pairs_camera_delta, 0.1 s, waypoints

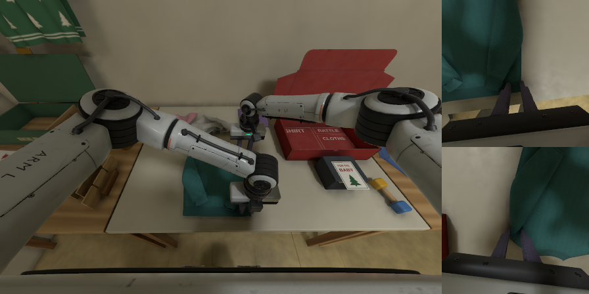R 100 32 667, 0 64 77, -100 0 1, 29. L 90 218 514, 0 64 77, 100 0 0, 24. Base. Head 0 50. Camera 549, 0 -64 -77

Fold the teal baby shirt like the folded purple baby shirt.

R: position x=-2 y=+2 z=+3 rotation rx=+0.0 ry=-0.1 rz=-0.2 grip=+1 | L: position x=-2 y=+1 z=+2 rotation rx=+0.1 ry=+0.1 rz=-0.2 grip=+1 | base forward=+0 left=+0 turn_left=+0.0 | head pan=+0.0 tilt=-0.1
